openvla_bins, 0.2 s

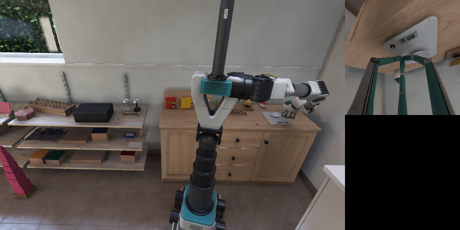R 965 12 1601, 17 39 91, -50 -76 42, 1, tips 0 -7 199, 6 3 199, -6 3 199. Base. Camera 1166, 1 -87 -50

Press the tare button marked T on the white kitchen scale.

134 130 123 113 120 112 0 128 129 129 129 129 130 127 128 130 128 128 128
